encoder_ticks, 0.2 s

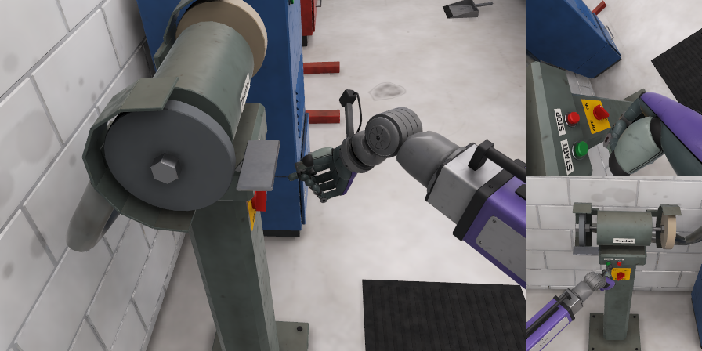R joints -45 101 38 14 -60 107, 475 529 910, -6 94 -34, 60 -24 -76, 0, tips 26 49 83, 17 56 121, 5 40 94, -10 34 85, -21 34 78. Torso joints 455. Camera -197 448 1474, 76 15 -63, 12 -99 -10
1533,3199,38,2205,1363,3261,0,26,49,83,17,56,121,5,40,94,-10,34,85,-21,34,78,455

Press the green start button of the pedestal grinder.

1533,3199,38,2205,1364,3261,0,23,47,81,17,54,121,6,36,86,-9,31,78,-19,32,71,455
